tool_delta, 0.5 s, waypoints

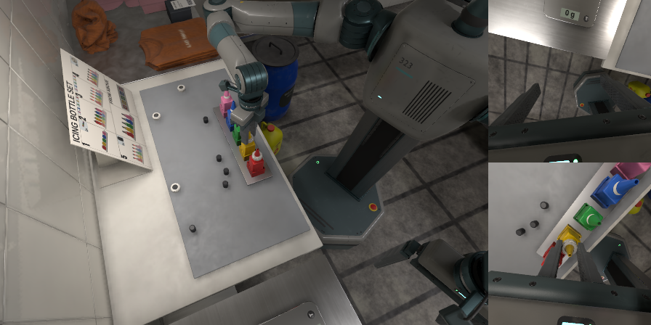R 28 743 519, 0 100 0, 60 0 80, 31. L 343 579 40, 0 100 0, -69 0 73, 128. Base. Camera 876, 2 87 49, 100 -2 0

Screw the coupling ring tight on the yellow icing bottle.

R500500500500501437513 L500500500500500500500 B500500500
